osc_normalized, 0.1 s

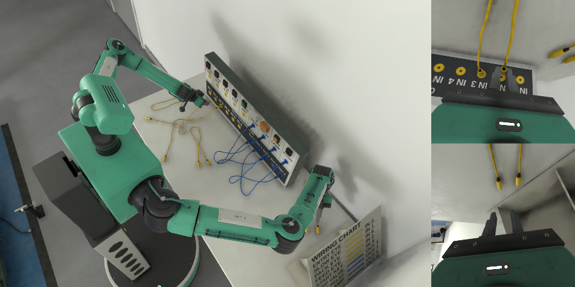R 584 -554 906, -47 -43 -77, 67 -74 0, 30. L 678 287 872, 63 -8 -77, 13 99 0, 13. Base. Camera -26 -627 2127, 37 43 -82, 77 -64 0

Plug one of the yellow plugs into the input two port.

[0.000, 0.000, 0.000, 0.000, 0.000, 0.000, 0.46, 0.024, -0.002, -0.004, 0.000, 0.000, 0.000, 1.00, 0.000, 0.000, 0.000]
